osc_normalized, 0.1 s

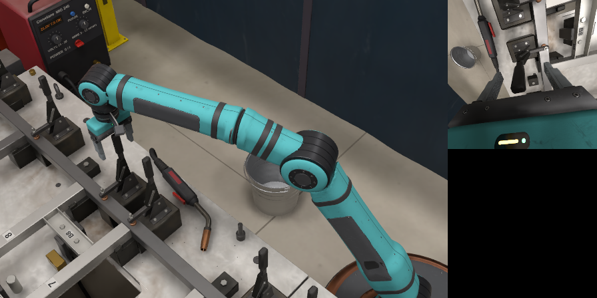R 863 -298 1023, 1 1 -100, 72 69 1, 86. Camera 515 750 2146, 3 -67 -74, -100 1 -5

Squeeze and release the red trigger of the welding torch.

[-0.010, -0.008, 0.108, 0.000, 0.000, 0.000, -0.55]
